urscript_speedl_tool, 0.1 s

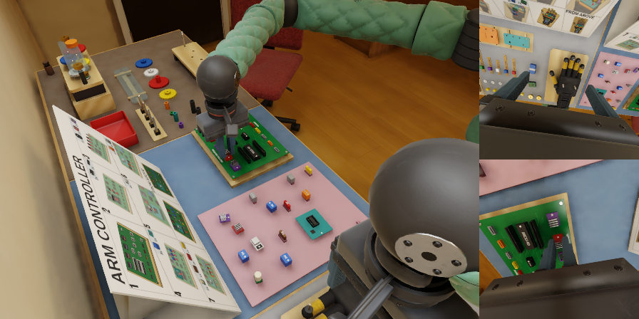R -67 588 617, 0 100 0, -87 0 -50, 13. L 120 395 136, 0 100 0, -46 0 89, 110. Camera 628, -4 71 71, 100 6 0

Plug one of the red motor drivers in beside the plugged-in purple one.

speedl(in_tool([0.000, 0.000, 0.000, 0.00, 0.00, 0.00]), a=5) # right
rq_move(189) # right
speedl(in_tool([0.000, 0.000, 0.000, 0.00, 0.00, 0.00]), a=5) # left
rq_move(0) # left
